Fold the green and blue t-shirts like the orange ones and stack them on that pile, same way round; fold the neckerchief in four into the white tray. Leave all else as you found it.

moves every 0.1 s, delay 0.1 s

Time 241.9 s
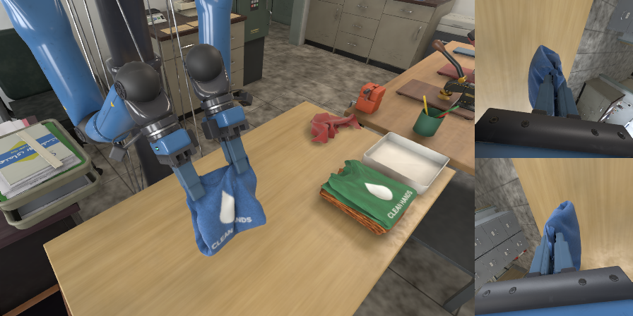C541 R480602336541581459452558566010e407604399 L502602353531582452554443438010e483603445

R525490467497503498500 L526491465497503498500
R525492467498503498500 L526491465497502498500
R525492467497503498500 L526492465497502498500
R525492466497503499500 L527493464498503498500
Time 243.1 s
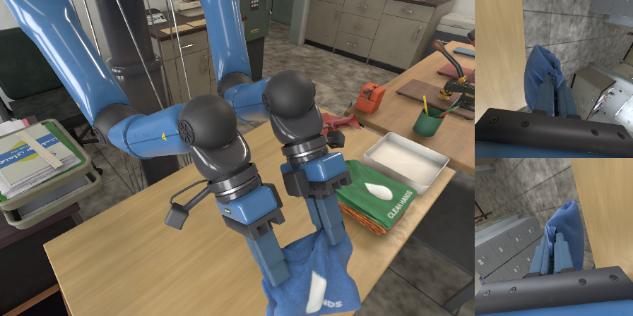C541 R513594292540575447464566566009e435584371 L536594307531575442544434439010e499584411

hold
hold
hold
hold
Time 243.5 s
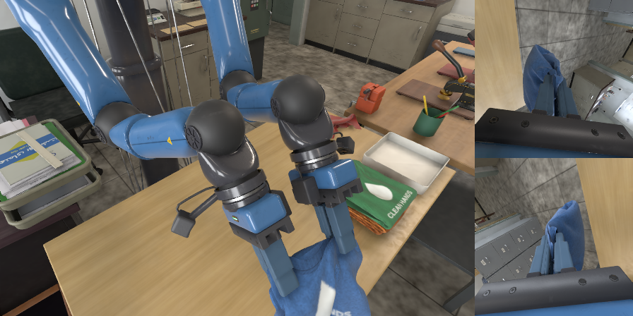C541 R514594290540574446465567566009e436582370 L538594304531574441543434439010e500582409

R500500500 L500500500
hold
hold
R499499500
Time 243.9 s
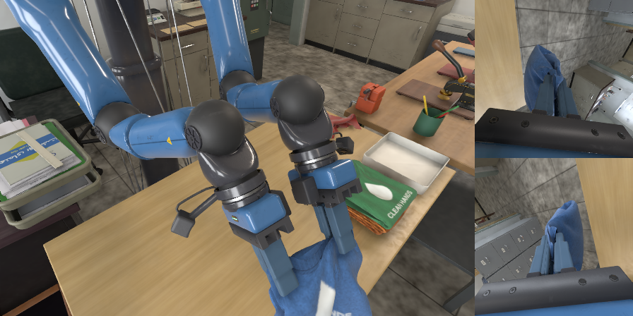C541 R514594290540574446465567566009e436583370 L538594304531575441543434439010e500582409

hold
hold
hold
hold
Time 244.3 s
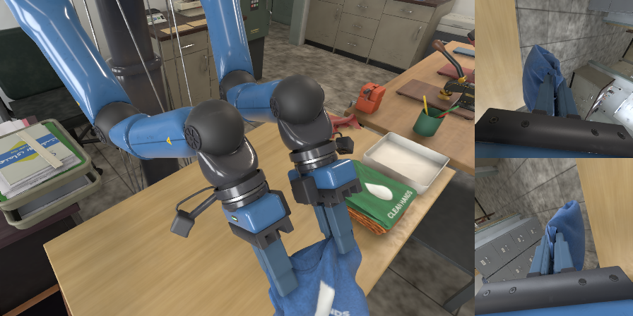C541 R514594290540574446465567566009e436582370 L538594304530575441543434439010e500582409

hold
hold
hold
hold
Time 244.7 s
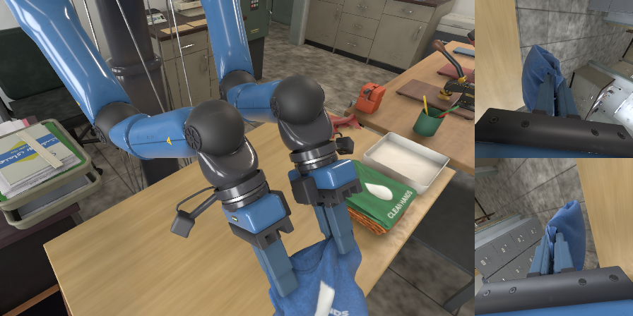C541 R514594290540574446465567566009e436582370 L538594304530575441543434439010e500582409

hold
hold
B500502501
B499509503
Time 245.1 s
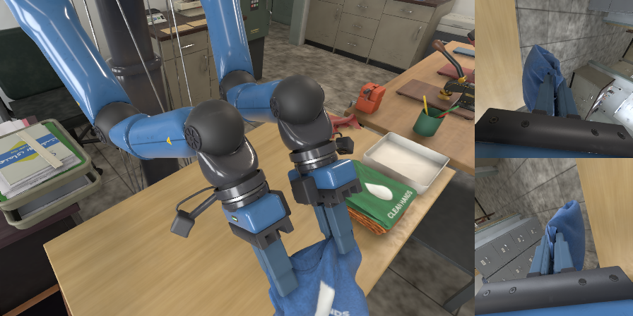C541 R514594290540574446465567566009e436582370 L538594304530575441543434439010e500582409

B499519506
B498529508
B498537511
B497544513
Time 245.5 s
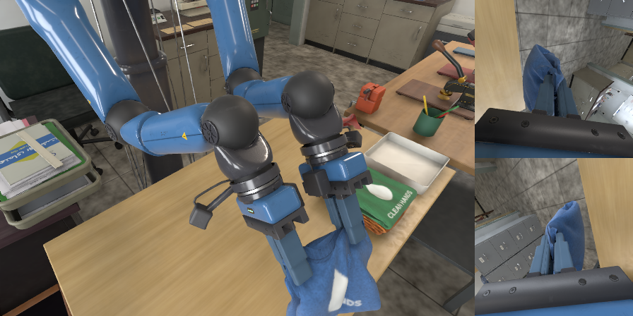C541 R522594295541574447464567565009e444583375 L545594310532575441544434439010e507582415

B497550515
B496554516
B496557516
B496558517
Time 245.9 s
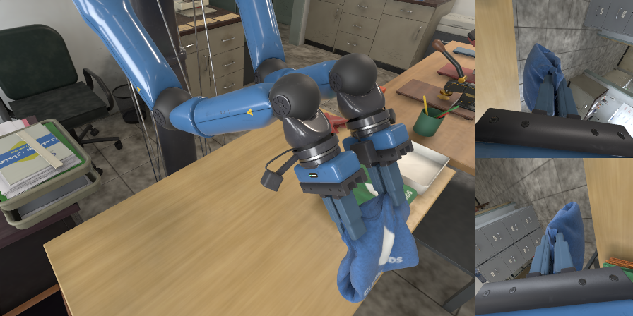C541 R548594313543574449461567564009e465582389 L571594329534575443547434442010e526582432

B496558517
B496555517
B497552515
B497546514
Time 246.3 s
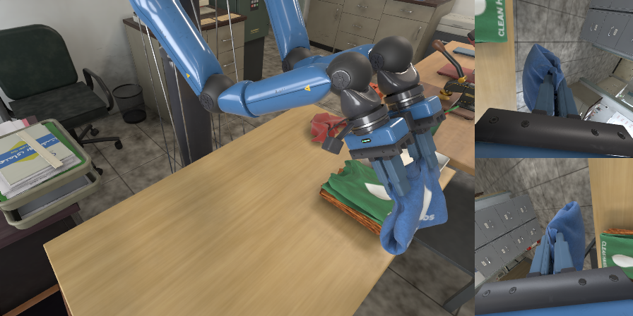C541 R576594335546574451458567561009e489582406 L598594352537575444550434444010e548582452

B497539512
B498531509
B499522506
B500512504
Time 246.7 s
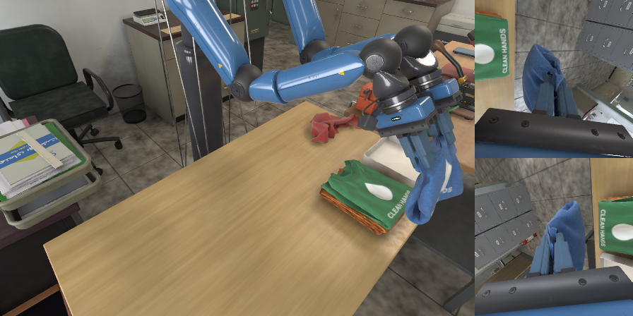C541 R595594352547574453455567560009e506582419 L617594369539574446552434446010e562583467

hold
hold
hold
hold
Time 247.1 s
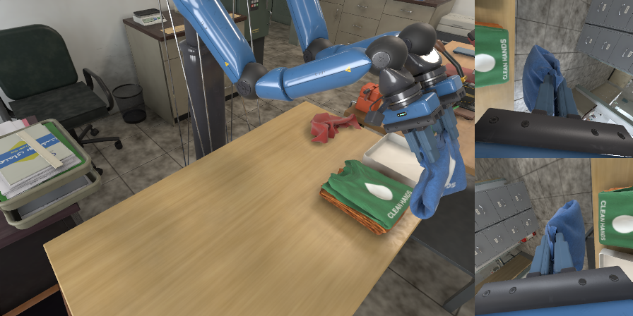C541 R598594354548574453455567560009e509582421 L619594372539575446552434446010e565583470

hold
hold
hold
hold
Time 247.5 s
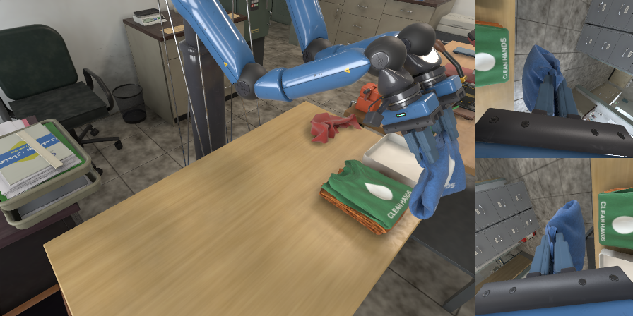C541 R598594354548574453455567560009e509583421 L619594372539575446552434446010e565582470

hold
L499499500500500500500
hold
hold
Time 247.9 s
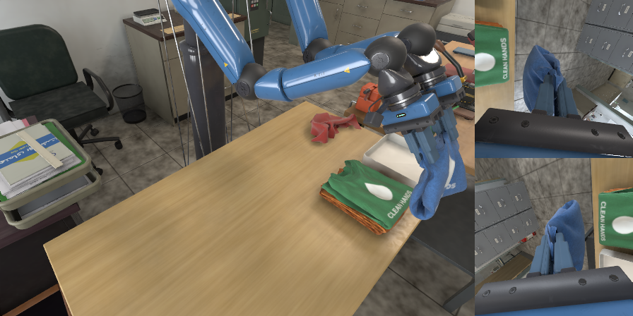C541 R598594354548574453455567560009e509583421 L619594372539575446552434446010e565582469

hold
hold
hold
hold
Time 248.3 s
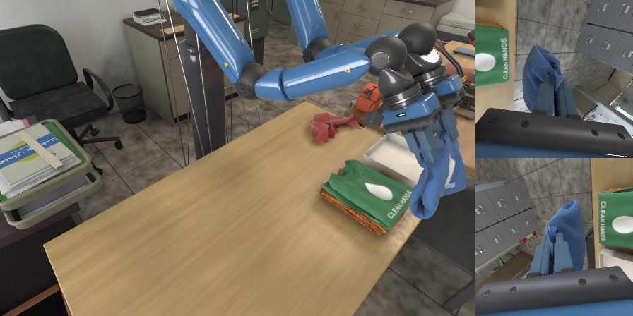C541 R598594354548574453455567560009e509583421 L619594372539575446552434446010e565582470

hold
R498506508502500502500 L498506508502500501500
R495514515504499504500 L496513515504500503500
R492520518504499504500 L493519518504500504500
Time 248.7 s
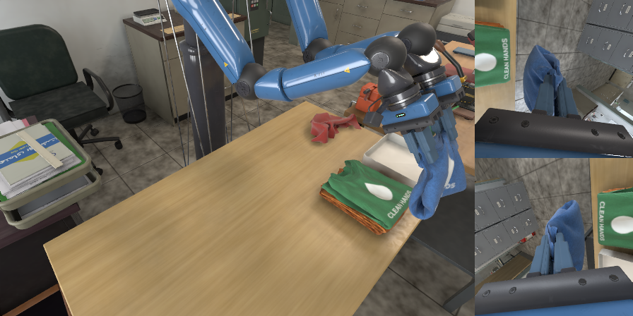C541 R597596356546576455454564561009e508583422 L618596374538577448553436444010e565584471

R489523518505499504500 L490522518505500504500
R487525516505499505500 L488525517505500504500
R487525514505500504500 L487525514504500504500
R486523516504500504500 L486523516504500504500
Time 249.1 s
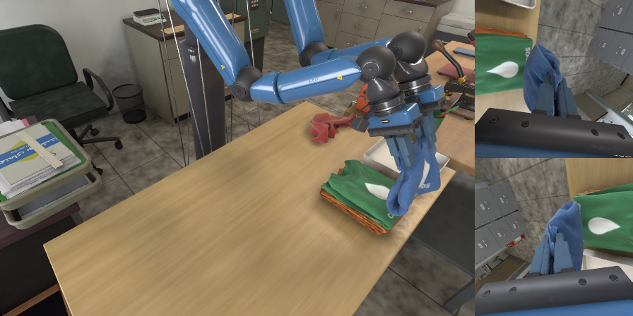C541 R593605363542582461449557564009e505586425 L615605381533582453556443441010e563587475

R484520518503499504500 L484520518504500503500
R483519519503499503500 L483518519503500503500
R483519519504500503500 L483519519503500503500
R484521518504500503500 L484521518504500503500
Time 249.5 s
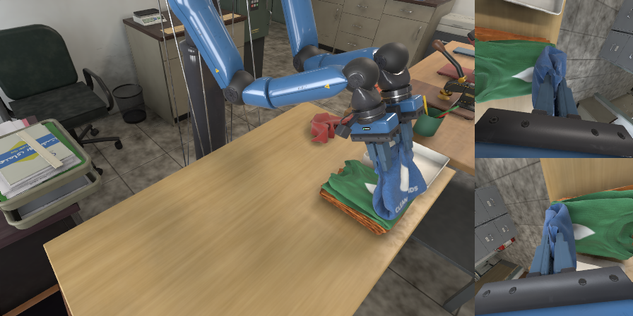C541 R587615370538586466446551567009e500591429 L608615388529586457559449437010e559592481

R485522516503500503500 L486523517504500503500
R487524515503500504500 L487524515504500504500
R488525513504499504500 L489525513504501504500
R489526512504499503500 L490526512504501503500
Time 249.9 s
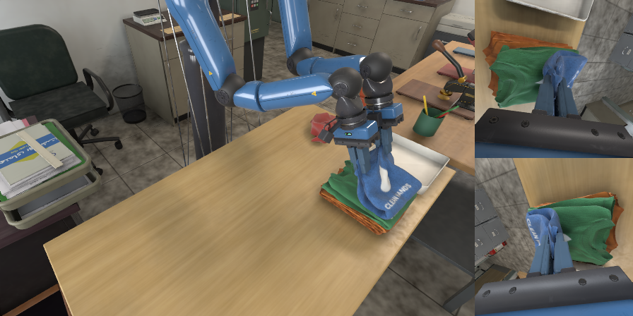C541 R580625378534589470444545570009e494596433 L601625396525589462561455435010e556596487

R491526510504500503500 L491526511504500503500
R493524508504500504500 L493523509504500504500
R494520506505499504500 L495520506505500504500
R496515504505499504500 L497515504505500504500
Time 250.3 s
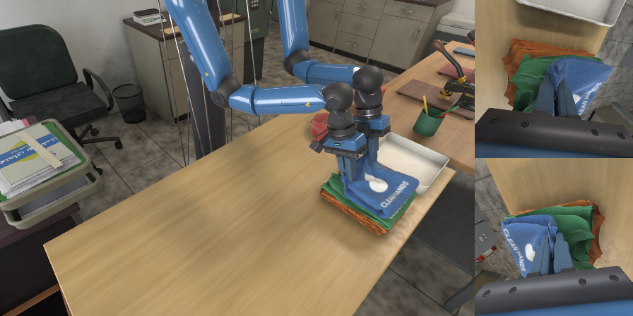C541 R576636382530592476441538572009e491597435 L597636400520592467563463432010e554598491

R498510502503500503500 L498510502503500503500
R499505501501500502500 L499505501
L500501501501500501500
hold
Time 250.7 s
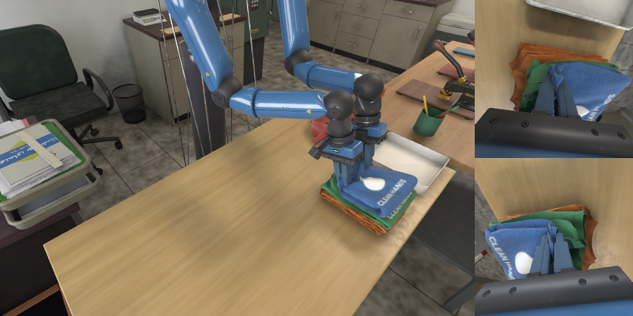C541 R575641383526595481439531573009e492597435 L597641401516595472564468430010e555598490

hold
hold
hold
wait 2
R499500501504500503514 L499500501503501502514
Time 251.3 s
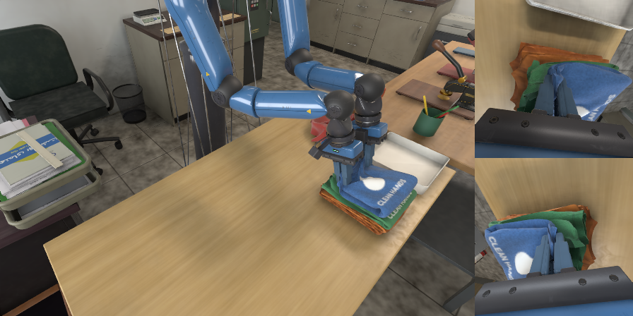C541 R575641384526595481439531573009e492597435 L597641401515595472564469430010e555597490

R497500503507500506526 L497500503506501505526
R495499505509499508500 L495500505509501508500
R493499507510499509535 L493499508511501510535
R491497510509499508500 L490497511509501508500
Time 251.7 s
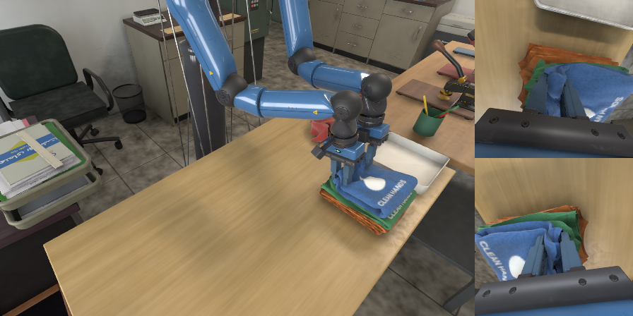C541 R574641385517598492436517575032e495595432 L595641403506598482565482426032e557595486

R488496514507499506509 L488496514507500506509
R485495518504499504500 L484496518505500504500
R483495520503500503500 L483494520503501502500
R483490520501500500500 L483489519500500500500
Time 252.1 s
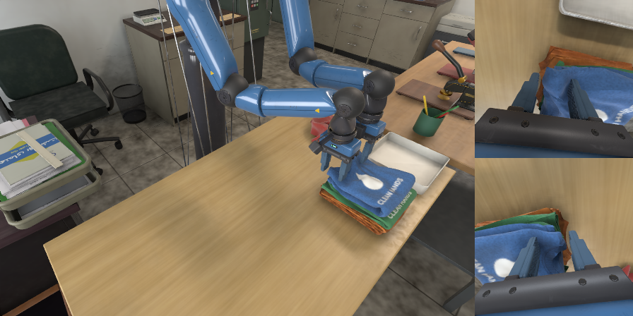C541 R568639392509600501435505575048e496594431 L589639410498600492566495425048e558595485

R485484517498500498500 L484484517498500499500
R487481515496500497500 L487482515497500497500
R489481512496500497500 L490481512497499497500
R492484509497501497500 L492483509497499497500
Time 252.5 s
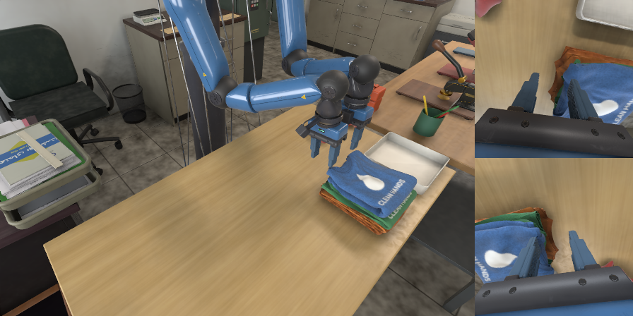C541 R562632399512599497435510575048e489599437 L583632417502599488566490425048e553599493

R495487506498501498500 L494487506497500498500
R497493503 L497494503
hold
hold
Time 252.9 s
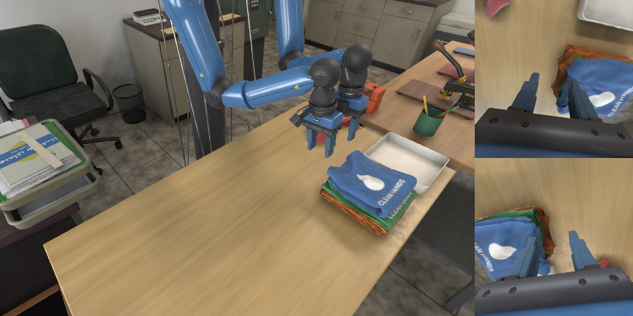C541 R559628401515599494436514576048e486600439 L581628420504599484566486426048e551601497

hold
R500499500 L500499500
R500499501499500500503 L500499501500500499503
R501500509499501500500 L503500510
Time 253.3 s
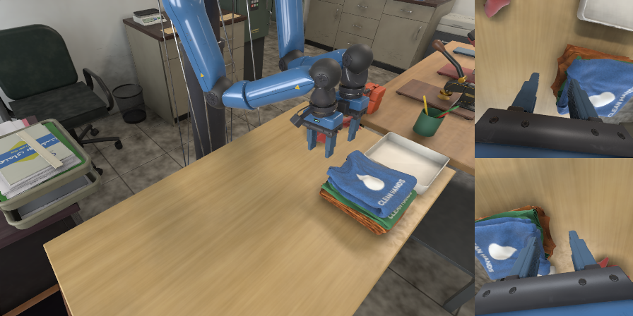C541 R560628401514599494436514576048e486600439 L581628419504599485566486426048e551601496

R503502519500502500495 L507502521501500499496
R505503529500504500500 L511503533
R506504537499505500492 L513504542500500499490
R506504540499506500500 L514504546500500499500
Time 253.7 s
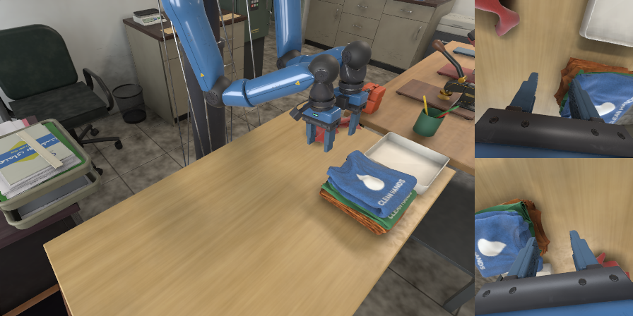C541 R561629411514599493439514578051e485601442 L585629430505599485566486426050e550602503

R506504540500506500490 L514504546501500498493
R506504539500505500500 L514504546
R506504539500505501497 L514505545502500498497
R506504540500506501500 L514505545
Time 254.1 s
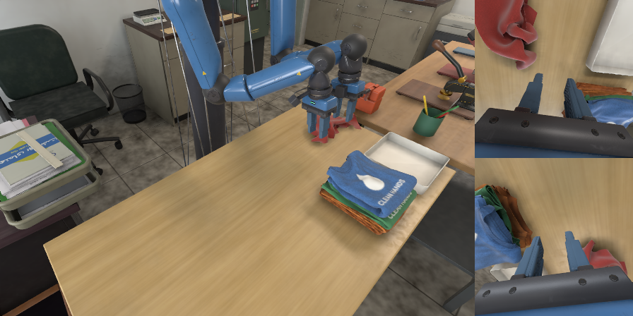C541 R564631429513599490446515583034e483602448 L591630451507599486565485426034e545605517

R506504539500506500497 L515504545501500499500
R506504538500505500500 L514504543501500498500
R505503535500505500500 L512504540501500498496
R504502528500504500500 L510503533
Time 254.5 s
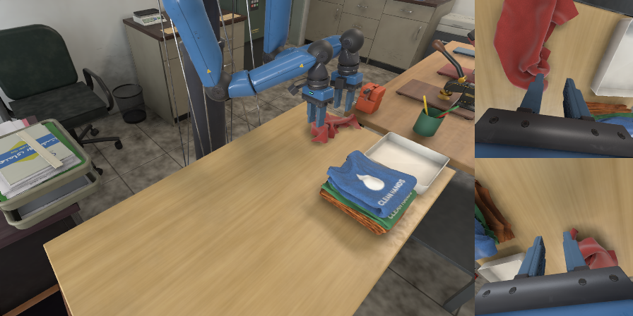C541 R567633446511599488454515587031e485602453 L597632470509599487565484426030e538606526

R503502521500503500500 L508502524501500499500
R502502511 L505501513
R501501503501500500503
L500500500
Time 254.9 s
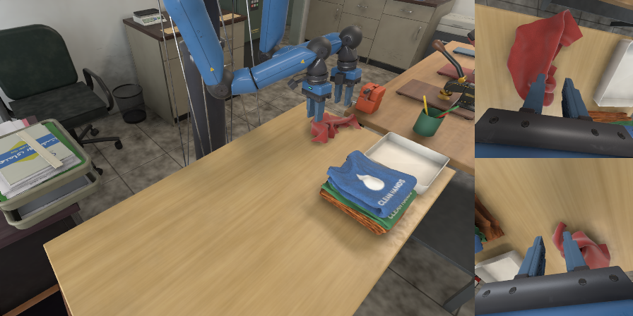C541 R568634454511599488457516589031e486601456 L600633479510599487565484425030e533606529

hold
hold
R499499501500500500496
hold
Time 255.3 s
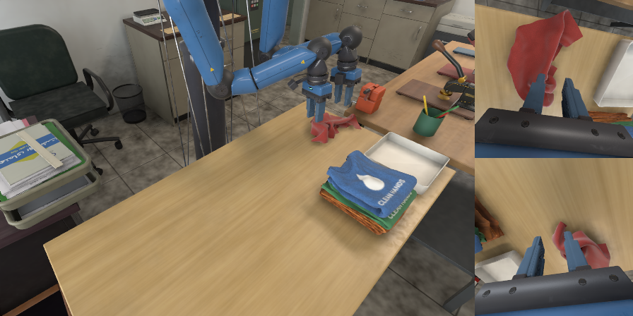C541 R568634453511599488457515589034e486601456 L600633479510599488565484425030e533606529

R500500500 L500500500
R500500499500500500506
hold
R500500500500500500505
